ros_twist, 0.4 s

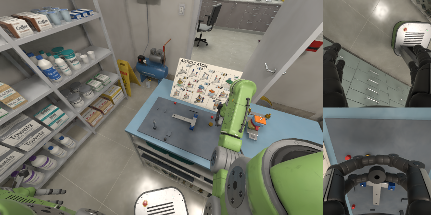R 419 -415 107, -1 0 -100, -86 51 1, 0, tips 18 -6 129, 18 3 129, -18 20 130, -18 -22 129. L 202 462 86, 0 0 -100, 0 -100 0, 126, tips 18 74 147, 18 -74 147, -18 -74 147, -18 74 147. Base. Head -10 50. Camera 107 -13 693, 63 -11 -77, -17 -98 0

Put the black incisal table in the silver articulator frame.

right_twist: {linear: {x: -0.105, y: -0.210, z: -0.013}, angular: {x: -0.02, y: 0.02, z: -1.08}}
right_gripper: {position: 0.000}
right_thumb: {thumb_x: 0.000, thumb_y: 0.000, thumb_z: 0.000}
right_index: {index_x: 0.000, index_y: 0.000, index_z: 0.000}
right_middle: {middle_x: 0.000, middle_y: 0.000, middle_z: 0.000}
right_ring: {ring_x: 0.000, ring_y: 0.000, ring_z: 0.000}
left_twist: {linear: {x: 0.000, y: 0.000, z: 0.000}, angular: {x: 0.00, y: 0.00, z: 0.00}}
left_gripper: {position: 0.126}
left_thumb: {thumb_x: 0.000, thumb_y: 0.000, thumb_z: 0.000}
left_index: {index_x: 0.000, index_y: 0.000, index_z: 0.000}
left_middle: {middle_x: 0.000, middle_y: 0.000, middle_z: 0.000}
left_ring: {ring_x: 0.000, ring_y: 0.000, ring_z: 0.000}
cmd_vel: {linear: {x: 0.000, y: 0.000}, angular: {z: 0.000}}
head: {pan: 0.00, tilt: 0.00}
